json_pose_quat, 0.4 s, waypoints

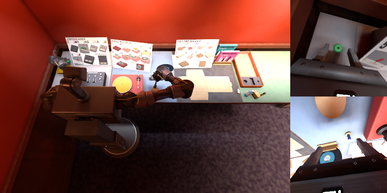R 428 -460 127, 42 0 -91, 0 100 0, 110. L 711 529 62, 65 0 -76, 0 -100 1, 60. Base. Camera -271 -370 1273, 41 1 -91, 1 -100 -1
{"right": {"position": [0.428, -0.460, 0.127], "rotation": [0.216, 0.000, 0.976, -0.001], "gripper": 0.110}, "left": {"position": [0.711, 0.529, 0.062], "rotation": [0.002, 0.939, 0.002, 0.345], "gripper": 0.060}, "base": [0.000, 0.000, 0.000]}

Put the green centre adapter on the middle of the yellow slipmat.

{"right": {"position": [0.428, -0.460, 0.126]}, "left": {"position": [0.728, 0.526, 0.017], "rotation": [-0.002, 0.941, 0.001, 0.339], "gripper": 0.059}}
